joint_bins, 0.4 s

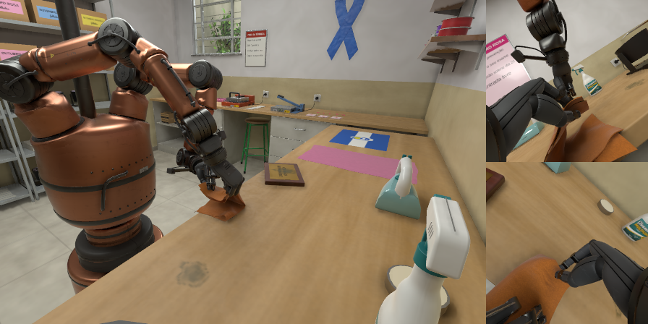R joints -38 79 -40 74 62 25 -22, 585 68 921, -25 25 -94, 97 5 -24, 0, tips 12 28 104, 15 39 104, 5 38 53, -8 36 47. L joints 10 77 -4 114 -33 -95 -8, 513 62 922, 70 -43 -57, -62 5 -79, 1, tips 13 -24 105, 20 -38 104, 6 -37 105, -8 -36 47. Torso joints 229. Camera 932 -417 1246, -50 79 -36, 84 54 2

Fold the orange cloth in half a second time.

161 130 159 120 139 118 88 0 128 128 128 128 128 128 128 128 128 128 128 128 111 143 128 118 162 138 88 0 128 128 128 128 128 128 128 128 128 128 128 128 128
